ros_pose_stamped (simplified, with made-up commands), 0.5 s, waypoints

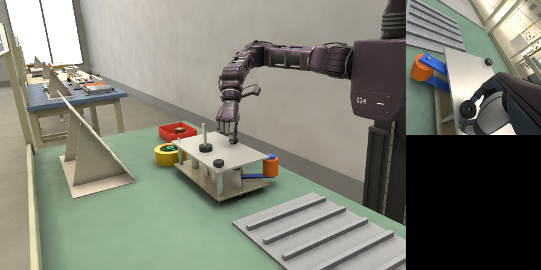R 466 -208 123, 0 0 -100, 70 72 0, 18, tips 13 18 104, 13 60 105, 6 36 63, -8 34 55, -18 33 50. Base. Camera 968 615 445, -42 -86 -30, -89 46 -7
pose: {position: {x: 0.4656, y: -0.2076, z: 0.1227}, orientation: {x: -0.376, y: -0.927, z: 0.002, w: 0.001}}
gripper: {position: 0.0175}
thumb: {thumb_x: 0.0131, thumb_y: 0.0179, thumb_z: 0.1042}
index: {index_x: 0.0131, index_y: 0.0596, index_z: 0.1050}
middle: {middle_x: 0.0057, middle_y: 0.0365, middle_z: 0.0625}
ring: {ring_x: -0.0081, ring_y: 0.0339, ring_z: 0.0554}
little: {little_x: -0.0181, little_y: 0.0332, little_z: 0.0500}
base: {forward: 0.0000, left: 0.0000, turn_left: 0.000}

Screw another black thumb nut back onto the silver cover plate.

pose: {position: {x: 0.4655, y: -0.2076, z: 0.1227}, orientation: {x: -0.376, y: -0.927, z: 0.002, w: 0.001}}
gripper: {position: 0.0000}
thumb: {thumb_x: 0.0157, thumb_y: 0.0508, thumb_z: 0.0924}
index: {index_x: 0.0175, index_y: 0.0290, index_z: 0.0923}
middle: {middle_x: 0.0057, middle_y: 0.0365, middle_z: 0.0595}
ring: {ring_x: -0.0081, ring_y: 0.0339, ring_z: 0.0528}
little: {little_x: -0.0176, little_y: 0.0332, little_z: 0.0480}
base: {forward: -0.0001, left: 0.0000, turn_left: 0.000}
